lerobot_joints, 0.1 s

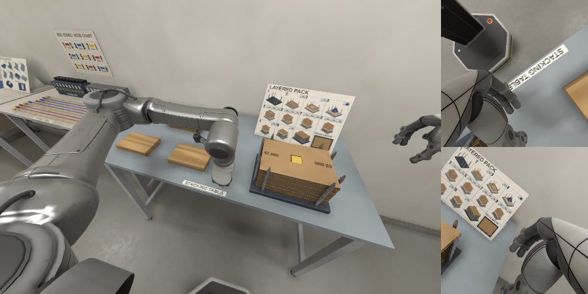R joints 57 102 -50 128 70 -58 59, 581 -434 264, 8 1 -100, 99 -8 8, 56, tips 13 15 134, 26 87 135, 7 87 135, -11 43 71. L joints 80 49 -73 121 -105 86 85, 505 97 109, 77 -5 -63, 63 -4 78, 38, tips 14 -23 134, 25 -78 135, 7 -78 135, -11 -43 71. Torso joints 699. Base. Head 14 41. Camera 136 19 555, 73 19 -66, 25 -97 0
{"right_j1.pos": 56.5, "right_j2.pos": 102.2, "right_j3.pos": -50.3, "right_j4.pos": 127.9, "right_j5.pos": 70.2, "right_j6.pos": -58.2, "right_j7.pos": 58.7, "right_grip.pos": 54, "right_thumb_x.pos": 12.7, "right_thumb_y.pos": 14.6, "right_thumb_z.pos": 133.8, "right_index_x.pos": 25.7, "right_index_y.pos": 86.8, "right_index_z.pos": 135.4, "right_middle_x.pos": 7.0, "right_middle_y.pos": 86.9, "right_middle_z.pos": 135.2, "right_ring_x.pos": -10.7, "right_ring_y.pos": 43.4, "right_ring_z.pos": 70.8, "left_j1.pos": 79.6, "left_j2.pos": 48.9, "left_j3.pos": -73.0, "left_j4.pos": 121.1, "left_j5.pos": -105.2, "left_j6.pos": 85.8, "left_j7.pos": 85.1, "left_grip.pos": 37, "left_thumb_x.pos": 14.1, "left_thumb_y.pos": -23.2, "left_thumb_z.pos": 134.1, "left_index_x.pos": 25.2, "left_index_y.pos": -78.0, "left_index_z.pos": 135.3, "left_middle_x.pos": 7.4, "left_middle_y.pos": -77.6, "left_middle_z.pos": 135.1, "left_ring_x.pos": -10.7, "left_ring_y.pos": -43.5, "left_ring_z.pos": 71.2, "t1.pos": 698.9, "forward.pos": 0.0, "left.pos": 0.0, "turn_left.pos": 0.0, "pan.pos": 14.3, "tilt.pos": 41.3}

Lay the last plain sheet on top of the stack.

{"right_j1.pos": 56.5, "right_j2.pos": 102.1, "right_j3.pos": -50.3, "right_j4.pos": 127.8, "right_j5.pos": 70.2, "right_j6.pos": -58.2, "right_j7.pos": 58.6, "right_grip.pos": 54, "right_thumb_x.pos": 13.0, "right_thumb_y.pos": 14.8, "right_thumb_z.pos": 133.8, "right_index_x.pos": 25.7, "right_index_y.pos": 86.8, "right_index_z.pos": 135.6, "right_middle_x.pos": 6.9, "right_middle_y.pos": 86.3, "right_middle_z.pos": 135.3, "right_ring_x.pos": -10.7, "right_ring_y.pos": 43.4, "right_ring_z.pos": 70.5, "left_j1.pos": 77.0, "left_j2.pos": 55.9, "left_j3.pos": -72.5, "left_j4.pos": 117.8, "left_j5.pos": -104.6, "left_j6.pos": 82.2, "left_j7.pos": 75.1, "left_grip.pos": 37, "left_thumb_x.pos": 13.7, "left_thumb_y.pos": -23.0, "left_thumb_z.pos": 134.1, "left_index_x.pos": 25.2, "left_index_y.pos": -77.9, "left_index_z.pos": 135.3, "left_middle_x.pos": 7.3, "left_middle_y.pos": -76.9, "left_middle_z.pos": 135.1, "left_ring_x.pos": -10.7, "left_ring_y.pos": -43.4, "left_ring_z.pos": 71.0, "t1.pos": 698.9, "forward.pos": 0.0, "left.pos": 0.0, "turn_left.pos": 0.0, "pan.pos": 14.2, "tilt.pos": 41.4}
